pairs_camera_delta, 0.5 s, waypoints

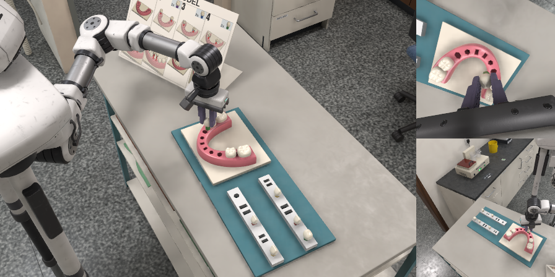R -1 -51 1361, 2 65 76, -90 -32 29, 20. Base. Camera 1121, -1 -65 -76

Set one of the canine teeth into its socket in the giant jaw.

position x=-8 y=+0 z=+33 rotation rx=+0.1 ry=+0.8 rz=+1.1 grip=-3
